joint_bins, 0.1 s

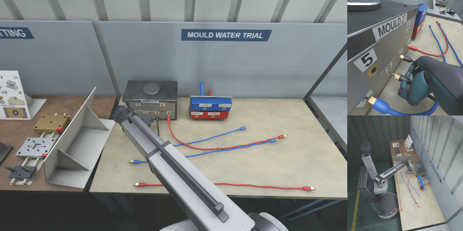R joints -40 80 200 -37 -81 143, 672 360 39, 44 19 -88, 7 -98 -17, 0, tips 18 35 106, 19 60 103, 7 32 71, -8 28 65, -17 31 57. Torso joints 695. Base. Camera 32 174 822, 66 1 -75, 2 -100 0

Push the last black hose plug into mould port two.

128 128 129 128 127 127 0 128 128 128 128 128 128 128 128 128 128 128 128 128 128 128 128 128 128 128
